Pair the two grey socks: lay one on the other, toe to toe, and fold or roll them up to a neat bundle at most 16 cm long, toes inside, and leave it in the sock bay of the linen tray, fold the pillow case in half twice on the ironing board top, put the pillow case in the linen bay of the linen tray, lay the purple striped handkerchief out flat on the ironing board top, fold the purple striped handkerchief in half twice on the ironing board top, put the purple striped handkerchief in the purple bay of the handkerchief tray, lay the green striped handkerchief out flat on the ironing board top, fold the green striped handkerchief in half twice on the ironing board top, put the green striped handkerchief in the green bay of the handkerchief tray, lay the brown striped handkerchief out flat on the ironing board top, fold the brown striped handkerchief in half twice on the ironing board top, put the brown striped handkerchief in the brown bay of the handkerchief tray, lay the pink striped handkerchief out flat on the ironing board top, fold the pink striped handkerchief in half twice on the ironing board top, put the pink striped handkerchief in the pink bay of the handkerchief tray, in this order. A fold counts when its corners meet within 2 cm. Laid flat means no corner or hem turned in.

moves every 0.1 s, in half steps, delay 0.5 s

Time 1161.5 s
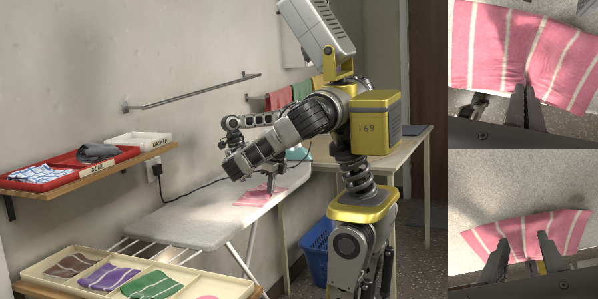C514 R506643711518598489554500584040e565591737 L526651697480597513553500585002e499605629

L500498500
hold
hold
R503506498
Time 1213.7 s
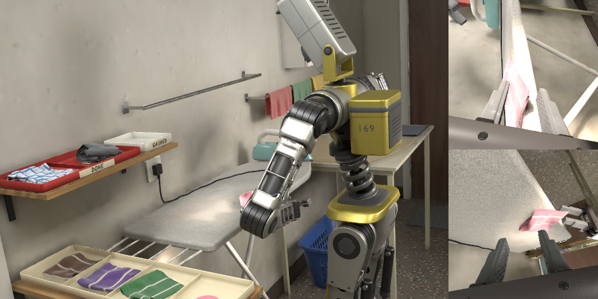C514 R542631726444571457561500421040e642572749 L526658678481524595488596473039e510624562

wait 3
L499498498500500500491
L497494499500502500479
L497494499
L498496497500500500491
L498500497
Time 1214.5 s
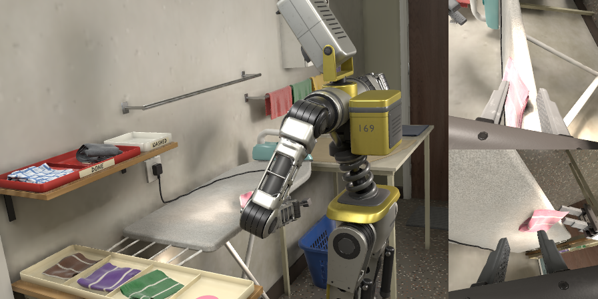C514 R542632725444571457561500421040e642572749 L526658678481524595488596473039e510624562

L498500497500500500497
L499502498
L499504498500500500504
hold
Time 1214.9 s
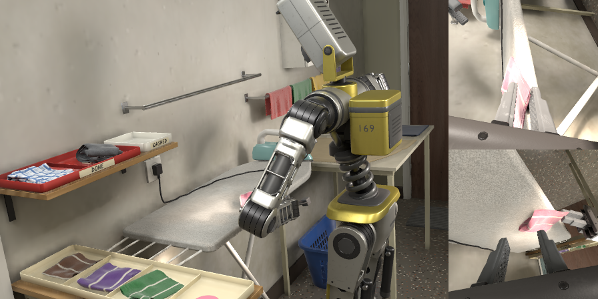C514 R542632725444571457561500421040e642572749 L525657678481524595488596473009e509623562

hold
hold
L500500500500500500495
hold
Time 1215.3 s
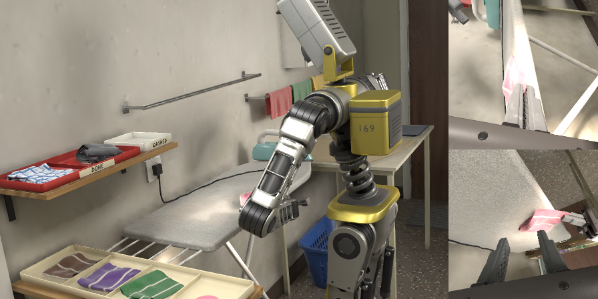C514 R542632725444571457561500421040e642572749 L525657678481524595487596474004e509623561

hold
hold
hold
hold
hold
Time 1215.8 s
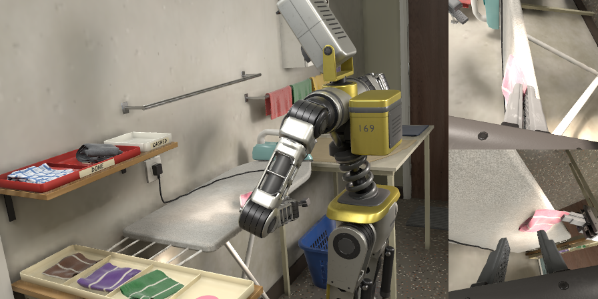C514 R542631725444571457561500421040e642572749 L525657678481523595487596474003e509623561

hold
E508501
E530503
E562505
E595507
E620509
E633510
E630509
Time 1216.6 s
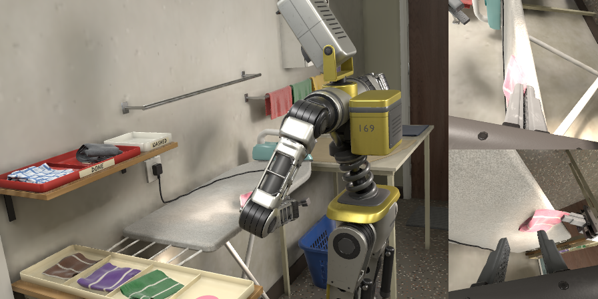C514 R542632725444571457561500421040e642572749 L525657678481523595487596474003e509623561

E613508
L498504498 E583506
hold
hold
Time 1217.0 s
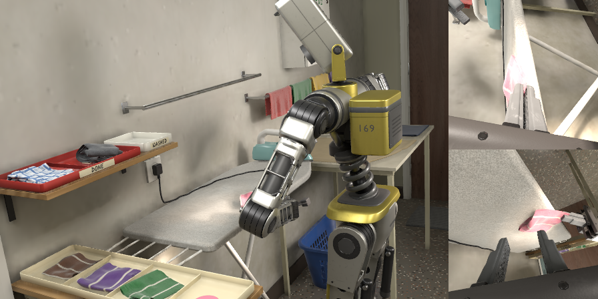C514 R542632725444571457561500421040e642572749 L525657678481523595487596474003e509623561

hold
hold
hold
hold
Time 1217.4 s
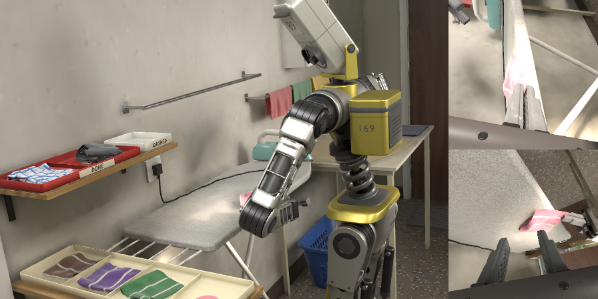C514 R542632725444571457561500421040e642572749 L525657677481523595487596474003e509623561

hold
L495490502493498497500
L491474507490496494500
L487458512487496490500e457476522
L486448514483498489500
L485446518481496488500
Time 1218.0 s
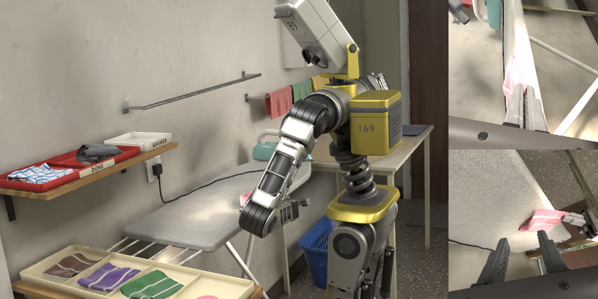C514 R542632725444571457561500421040e642572749 L525657677482523595487596474003e509623561

L483448517482494485500
L478446517488492482500
L473446515490488481500
L469448518493486480500
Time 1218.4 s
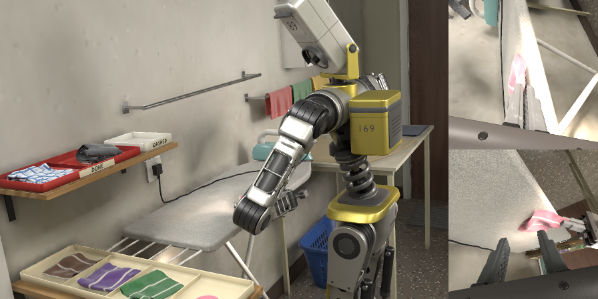C514 R542631725444571457561500421040e642572749 L523650679481532593493594466003e501618566

L468448522494484478500
L473448520494484478500
L479450515497484480500
L480452512504484480500
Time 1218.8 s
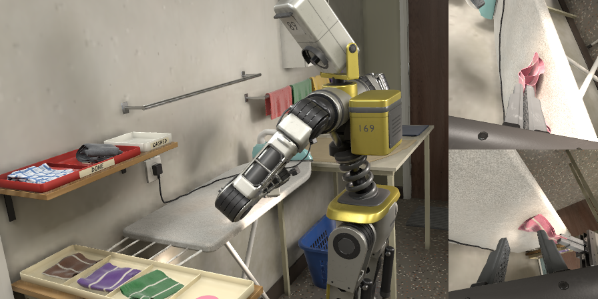C514 R542632725444571457561500421040e642572749 L518638683480545587506589455003e492612573

L479452509508482480500
L477454508512480481500e494490510
L476456506511480483500
L478456502511482483500
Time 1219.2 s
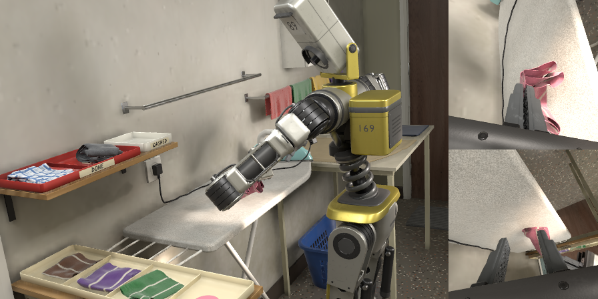C514 R542632725444571457561500421040e642572749 L512626687478552582525585453003e487608581

L480458501511484483500
L486468499508486486500
L490478498506490490500
L494488498504494495500
